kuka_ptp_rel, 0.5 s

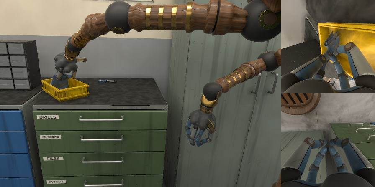R joints -14 68 -109 100 54 -75 78, 335 299 808, 12 12 -99, 70 70 17, 20, tips 0 -20 179, 20 0 179, 0 20 179, -19 0 179. L joints 76 93 -119 48 96 -27 64, 692 1052 1058, 52 48 -70, 6 -84 -53, 14, tips 0 26 178, -1 6 178, -2 -7 183, -21 -1 178. Torso joints 402. Camera -517 647 1344, 95 -7 -31, -6 -100 3

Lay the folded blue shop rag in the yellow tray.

R: PTP_REL {A1 -0.05, A2 -0.04, A3 -0.01, A4 -0.14, A5 0.00, A6 0.07, A7 -0.09}
R: GRIP(20.9)
L: PTP_REL {A1 2.46, A2 0.20, A3 -0.25, A4 4.89, A5 0.79, A6 -5.18, A7 0.20}
L: GRIP(0.0)
L: SET_thumb({thumb_x 0.0, thumb_y -1.7, thumb_z -0.5})
L: SET_index({index_x -1.7, index_y 0.6, index_z -1.6})
L: SET_middle({middle_x 0.1, middle_y 2.1, middle_z -1.6})
L: SET_ring({ring_x 2.8, ring_y 0.9, ring_z -1.8})
